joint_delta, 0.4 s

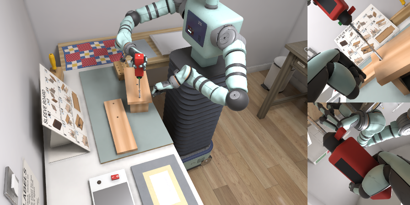R joints 68 29 -61 85 -40 40 4, 463 147 1201, 47 88 -6, -88 47 1, 18, tips 12 26 102, 17 68 109, 3 46 104. L joints 38 68 -68 141 22 -84 117, 385 178 1021, 34 -13 -93, -93 6 -35, 0, tips 18 -37 68, 14 -40 105, 6 -36 63. Torso joints 369. Base. Camera 803 979 1867, -33 -63 -70, -91 42 5

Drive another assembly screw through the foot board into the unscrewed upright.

R505500501496501504502485t506537480i500483498m501492496 L500500500501500499500500t500500500i500499500m500500500 B500500500
